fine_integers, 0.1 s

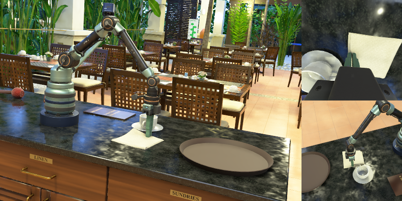R 438 34 16, 0 0 -100, -13 -99 0, 3. Camera 968 -1354 492, -35 91 -21, 92 37 8
43762,3377,1608,31341,-2058,-75,265

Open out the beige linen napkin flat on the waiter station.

43703,3078,2659,31344,-2059,-8,617
